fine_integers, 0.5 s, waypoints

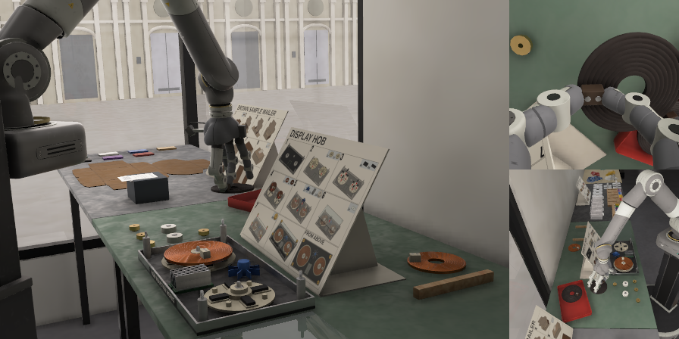R 573 -159 971, 6 1 -100, 99 11 6, 15, tips 0 -21 174, 30 95 176, 0 17 177, -30 95 176. Base. Camera -724 -929 1292, 87 46 -19, 46 -89 -4
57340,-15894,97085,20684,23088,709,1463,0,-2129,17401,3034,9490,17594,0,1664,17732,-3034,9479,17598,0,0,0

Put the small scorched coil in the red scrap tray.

75627,-14670,95682,22421,20946,890,0,0,477,16198,3034,9498,17586,0,-2931,14735,-3034,9518,17566,0,-2,0
